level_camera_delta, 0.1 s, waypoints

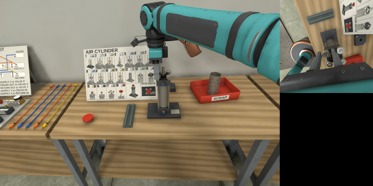R 43 313 600, 0 100 0, 11 0 99, 33. Base. Camera 539, -5 56 83, 100 9 0

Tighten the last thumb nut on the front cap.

R500500498501409501497 B500500500
